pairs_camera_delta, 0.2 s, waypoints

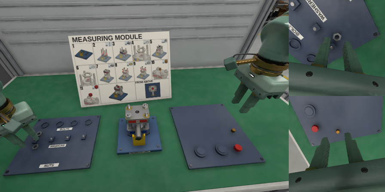R 294 26 406, 0 75 66, -8 -66 74, 30. L -366 139 418, 0 75 66, -69 48 -54, 25. Base. Camera 431, 0 -75 -67

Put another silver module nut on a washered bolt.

R: position x=-1 y=-1 z=+0 rotation rx=+0.2 ry=-0.1 rz=-0.2 | L: position x=+1 y=+15 z=+14 rotation rx=+0.2 ry=-0.1 rz=-0.1 | base forward=+0 left=+0 turn_left=+0.0
